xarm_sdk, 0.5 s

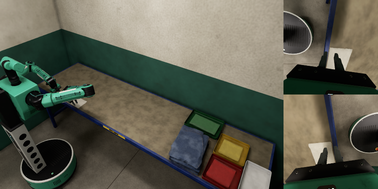R 434 -169 86, 21 0 -98, -98 -1 -21, 23. L 434 99 88, 20 0 -98, 98 0 20, 23. Base. Camera -450 -1636 1470, 64 44 -63, 57 -82 0
right.set_servo_cartesian([433.5, -169.5, 86.3, -167.9, -0.2, -89.7])
right.set_gripper_position(179)
left.set_servo_cartesian([433.6, 99.0, 87.5, 168.3, 0.0, 89.9])
left.set_gripper_position(181)
base.move(0.0, 0.0, 0.0)

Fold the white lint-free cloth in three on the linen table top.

right.set_servo_cartesian([448.9, -163.7, 73.9, -171.0, -0.2, -89.7])
right.set_gripper_position(233)
left.set_servo_cartesian([448.1, 94.1, 76.2, 171.2, 0.0, 89.9])
left.set_gripper_position(235)
base.move(0.1, 0.0, 0.0)
